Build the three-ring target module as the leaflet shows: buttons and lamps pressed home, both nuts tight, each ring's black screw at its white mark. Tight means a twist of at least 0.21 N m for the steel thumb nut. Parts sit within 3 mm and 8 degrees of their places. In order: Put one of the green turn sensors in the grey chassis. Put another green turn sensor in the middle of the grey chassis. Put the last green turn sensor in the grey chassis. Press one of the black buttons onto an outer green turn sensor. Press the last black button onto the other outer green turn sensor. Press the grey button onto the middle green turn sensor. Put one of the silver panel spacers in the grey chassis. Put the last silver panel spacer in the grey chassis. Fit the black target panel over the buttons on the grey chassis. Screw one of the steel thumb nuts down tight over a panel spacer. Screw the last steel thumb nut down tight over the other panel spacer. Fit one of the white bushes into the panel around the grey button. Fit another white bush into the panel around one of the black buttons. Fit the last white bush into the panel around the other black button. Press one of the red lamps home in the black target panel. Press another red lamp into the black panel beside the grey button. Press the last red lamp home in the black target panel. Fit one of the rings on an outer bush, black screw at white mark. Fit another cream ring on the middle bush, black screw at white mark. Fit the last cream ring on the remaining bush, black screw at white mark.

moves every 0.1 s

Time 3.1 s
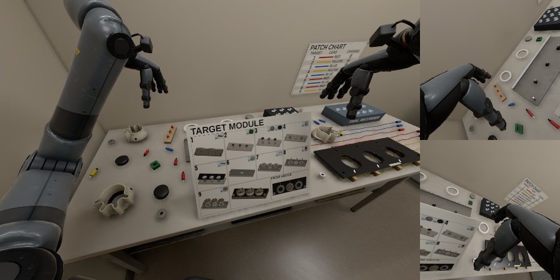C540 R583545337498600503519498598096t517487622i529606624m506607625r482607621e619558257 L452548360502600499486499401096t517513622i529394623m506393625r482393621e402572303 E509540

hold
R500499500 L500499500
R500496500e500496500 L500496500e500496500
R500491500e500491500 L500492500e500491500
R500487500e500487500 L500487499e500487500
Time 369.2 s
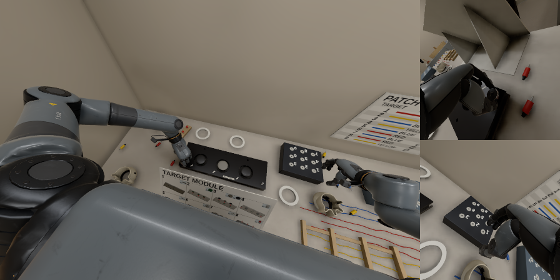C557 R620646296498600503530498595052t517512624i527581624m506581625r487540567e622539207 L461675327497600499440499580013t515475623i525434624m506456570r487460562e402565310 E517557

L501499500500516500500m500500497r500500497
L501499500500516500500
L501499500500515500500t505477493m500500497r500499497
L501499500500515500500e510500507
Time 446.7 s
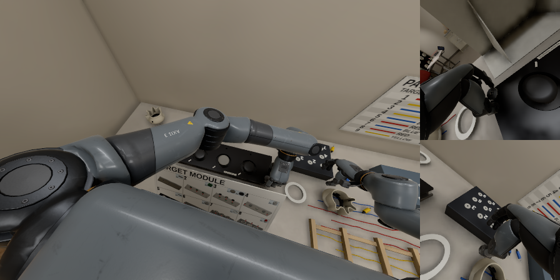C557 R620647296498600503530498595052t517512624i527581624m506581625r487540567e622539207 L563658296498600503524498597023t516480623i526426625m506456575r487460566e496576303 E517557

L500500502499472500500
L500499502499470500500
L500499501500469500500e470497523
L499500500500470499500
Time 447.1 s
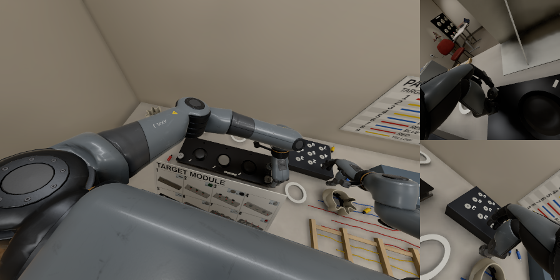C557 R620647296498600503530498595052t517512624i527581624m506581625r487540567e622539207 L563657297497600501478498598023t516480623i526426625m506456575r487460566e484576313 E517557

L499500501500469499500
L499500501499470499500e474493515
L499500501499470499500
L500500502500469500500
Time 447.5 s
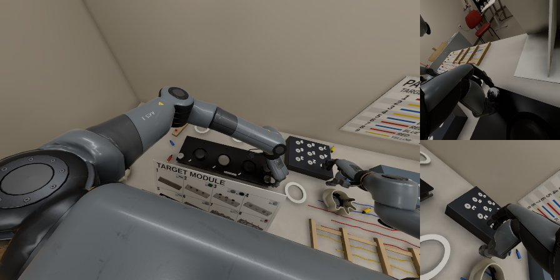C557 R620647296498600503530498595052t517512624i527581624m506581625r487540567e622539207 L563658297497600499441499581023t516480623i526426625m506456575r487460566e472573320 E517557

L500500502500470500500
L499500501500472500500
L498500500500473500500e488492506
L499499500500477499500
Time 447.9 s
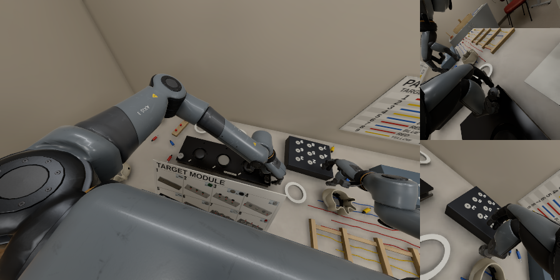C557 R620647296498600503530498595052t517512624i527581624m506581625r487540567e622539207 L562658298497600498410498544023t516480623i526426625m506456575r487460566e467567324 E517557

L499500500500482499500
L500500500500488500500
hold
hold
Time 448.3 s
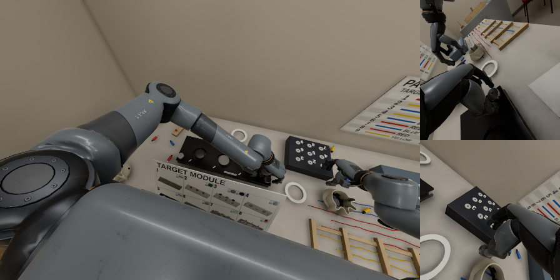C557 R620647296498600503530498595052t517512624i527581624m506581625r487540567e622539207 L562658298498600498405498531023t516480623i526426625m506456575r487460566e462572323 E517557

Lt501498500i500503500
Lt500495500i499506500
Li499506500
Lt500496500i499505500
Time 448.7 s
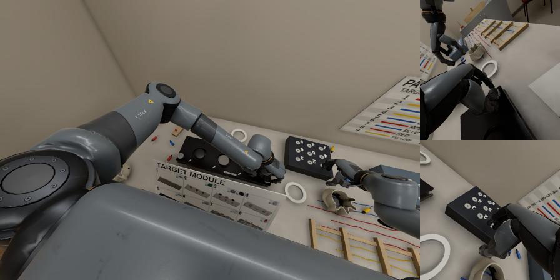C557 R620647296498600503530498595052t517512624i527581624m506581625r487540567e622539207 L562658298498600498405498531017t517477624i525432625m506456575r487460566e462572323 E517557

Lt501499500i500503499
L500500500t501490498i499511497m500500499r500500499
Lt502481495i499520493m500500497r500500497
L500500500500504499500t502477493i498523491
L500500499500510499500t502479494i498521492m500500497r500500497
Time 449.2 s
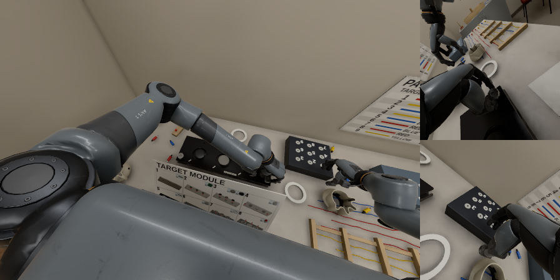C557 R620647296498600503530498595052t517512624i527581624m506581625r487540567e622539207 L562658298498600498406499534013t516475623i525434625m506456572r487460564e462571323 E517557

L500501500500517500500t503479494m500500497r500500497
L501501501500521500500t504481495i499520493m500500497e521481499
L501501500501523500500t504482496i498518494m500500497r500500497
L500500500500524501500t503483496i498517495m500500497r500500497
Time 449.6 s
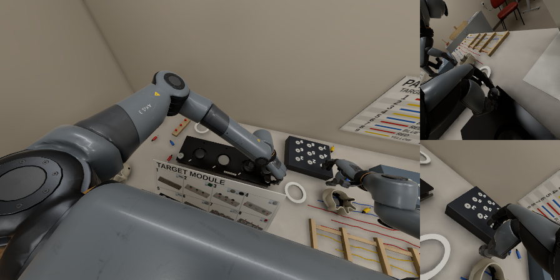C557 R620647296498600503530497595052t517512624i527581624m506581625r487540567e622539208 L563658298498600499420499560013t516475623i525434625m506456569r487460561e470565323 E517557

L500500500499524501500t503485496i499515495m500500497
L500501499499524500500t503487497i499514496m500500497r500499498
L500501499500524500500t502489497i499513496m500500497
L499501499500524501500t502490498i499512497r500499499
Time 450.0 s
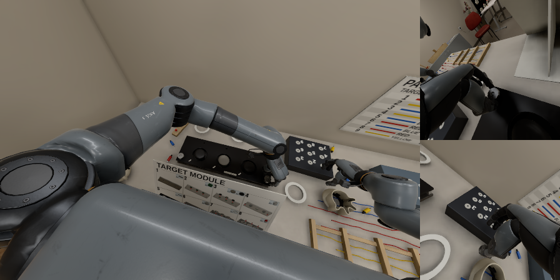C557 R620647296498600503530498595052t517512624i527581624m506581625r487540567e622539207 L563658297498600499442500582013t516475623i525434625m506456566r487459558e474573319 E517557

L499501499500524501500i499511497m500499498r500499499e520506489
L499501500500524500500r500499499
L499501500500524500500r500499499
L499501500500524501500t502490498r500499499
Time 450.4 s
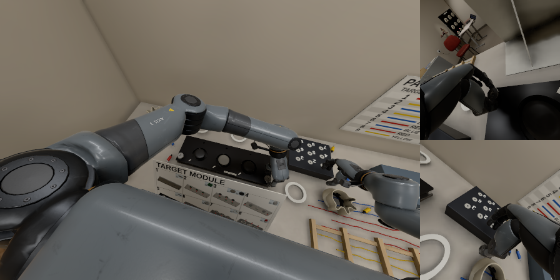C557 R620646296498600503530498595052t517512624i527581624m506581625r487540567e622539207 L563657297498600500480500598014t516475623i525433625m506455563r487458557e482575314 E517557

L499501500501524501500
L499501500501523500500e524498483
L499501500500523500500
L499501500500524500500
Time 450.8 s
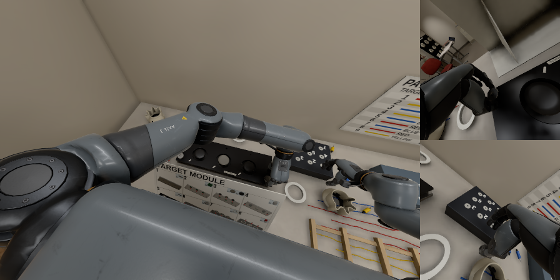C557 R620647296498600503530498595052t517512624i527581624m506581625r487540567e622539207 L563658296498600500516500599014t516475623i525433625m506455563r486457556e493576306 E517557

L499500500501520500500
L499500501501515500500
L499501501501509500500
hold
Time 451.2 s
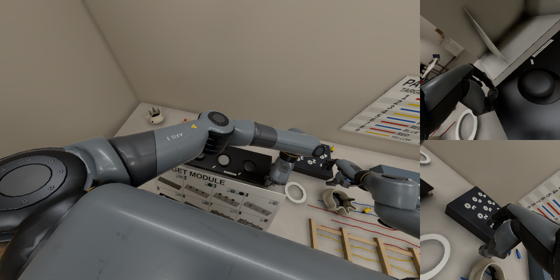C557 R620647296498600503530498595052t517512624i527581624m506581625r487540567e622539207 L563658296498600501539500592014t516475623i525433625m506455563r486457556e498576300 E517557

hold
Lt501494499i499507498
Lt500499500i500501500
Lt500501500i500499500
Lt500502500i500499500
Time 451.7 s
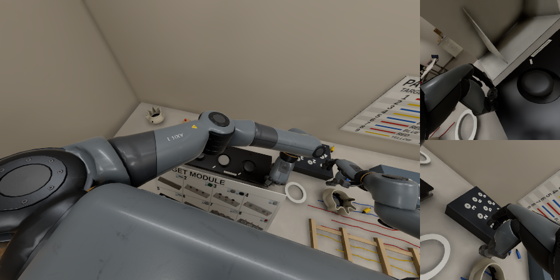C557 R620647296498600503530498595052t517512624i527581624m506581625r487540567e622539207 L563658296498600502539499592016t515476623i525431625m506455563r486457556e499576300 E517557

L500500501500500500500t500502500i500499500
L500500500t500503500i500498500
Lt501504500i501495500m500501503r500501503
Lm500501507r500501505
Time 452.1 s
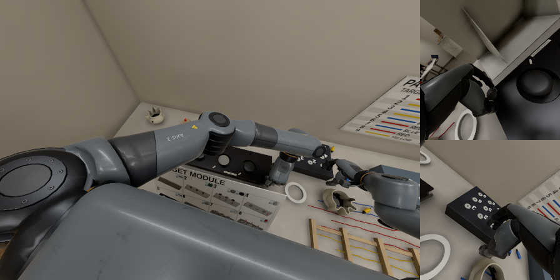C557 R620647296498600503530498595052t517512624i527581624m506581625r487540567e622539207 L563658296498600502540499592021t516479623i526428625m506456565r487458558e499576300 E517557

Lm500501508r500500506
Lm500501507r500501506
L500500500500497500500i500500499m500500505r500501505
L500500500500491500500r500502504
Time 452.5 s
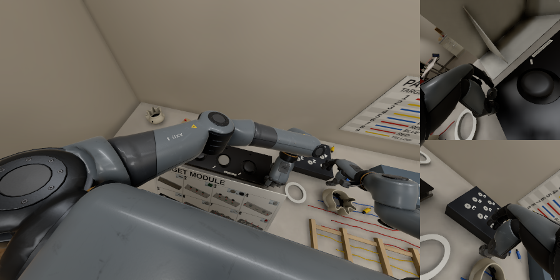C557 R620647296498600503530498595052t517512624i527581624m506581625r487540567e622539207 L563658296498600502536499593023t516480623i526426625m506457573r487459565e498576300 E517557

L500500500500483500500i500501500
L499500502500476500500m500500501r500500501
L500500502500471500500
L500499501500469500500
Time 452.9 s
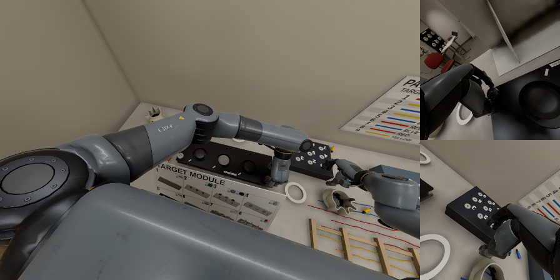C557 R620647296498600503530498595052t517512624i527581624m506581625r487540567e622539207 L563658297497600501499499600022t516480623i526427625m506456575r487460566e489577308 E517557

L500500501499470500500e470499521
L500500501499470499500
L500500501500470499500
L499500501500470500500
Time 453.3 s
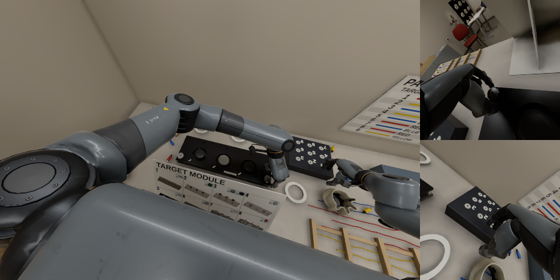C557 R620646296498600503530498595052t517512624i527581624m506581625r487540567e622539207 L563658297497600500454499589022t516480623i526427625m506457575r487460566e476576317 E517557

L499500501500469500500e477490513
L499500502500469500500
L499500502500470499500
L499500501500471499500
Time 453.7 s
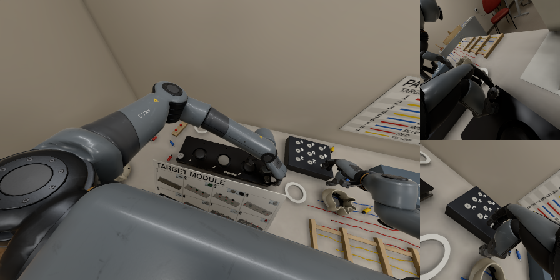C557 R620647296498600503530498595052t517512624i527581624m506581625r487540567e622539207 L563658298497600499419499559022t516480623i526427625m506457575r487460566e468571322 E517557

L499500500500473500500e483502504
L499500499500477500500
L499500500500483499500
L500499501500491499500
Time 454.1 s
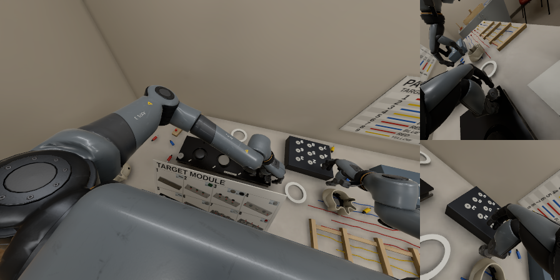C557 R620647296498600503530498595052t517512624i527581624m506581625r487540567e622539207 L562658298498600498405499532022t516480623i526427625m506457575r487460566e461574323 E517557

hold
hold
Li500501500
Lt500496500i499505500
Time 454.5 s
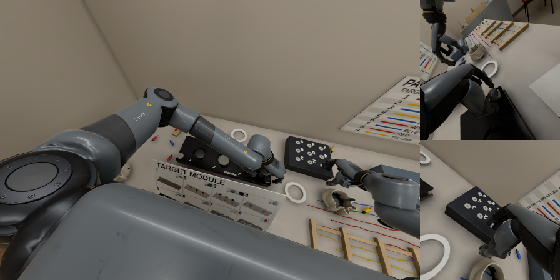C557 R620647296498600503530498595052t517512624i527581624m506581625r487540567e622539207 L562658298498600498405499531022t516480623i526427625m506457575r487460566e460576322 E517557

hold
Lt500496500i499505500
Lt501496500i500504500
hold
Lt501492499i499509498m500500499
Lt502480494i498521492m500500497r500500497
Lt503473491i498527488
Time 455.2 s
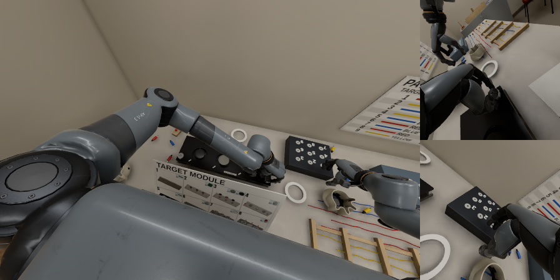C557 R620647296498600503530498595052t517512624i527581624m506581625r487540567e622539207 L562658298498600498405499531014t516475623i525434625m506456574r487459566e460576322 E517557

L499501500500504500500t502478493i498522491m500500497r500500497
L499501500500510500500t503480495i498521493m500500497r500500497
L500501500500516500500t504482495i498520493m500500497r500500497
L501501500501521501500t505484496i499518494m500500497r500500497
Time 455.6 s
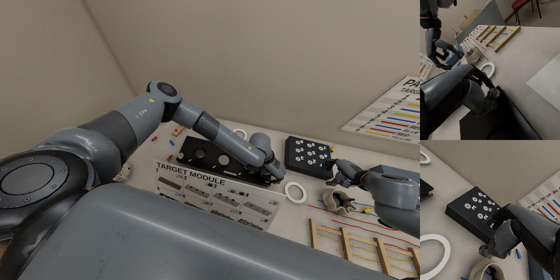C557 R620647296498600503530498595052t517512624i527581624m506581625r487540567e622539207 L562658298498600498410500544013t515474623i525434625m506456570r487459562e464570323 E517557

L500501500501523501500t504486497i499516495m500500497r500500497
L500501499500524500500t503489498i499513496m500500497
L500501499499524500500t502490498i499512497m500500497r500499497
L499501499499524501500i499511497m500500497
